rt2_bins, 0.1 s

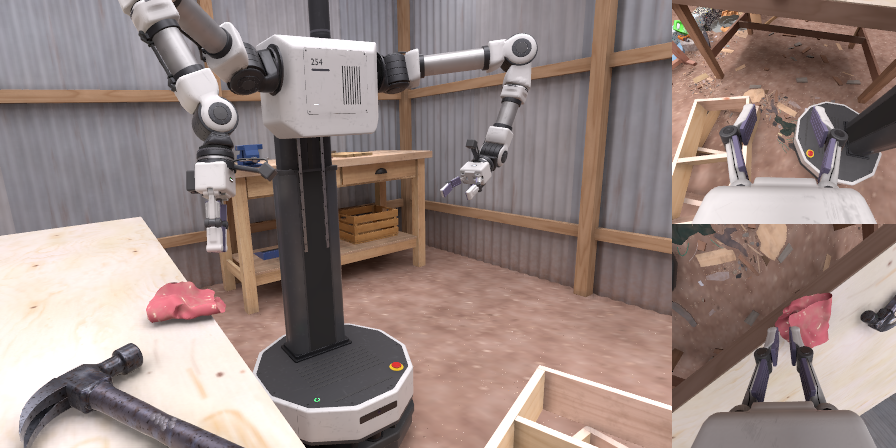R 465 -457 865, 28 -17 -95, 82 -48 32, 14. L 340 253 852, 15 -89 -43, -99 -17 0, 70. Camera 1146 -615 1035, -84 49 -22, 51 86 -6

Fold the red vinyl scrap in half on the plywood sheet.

0 129 131 128 123 121 117 211 128 128 128 128 128 128 69
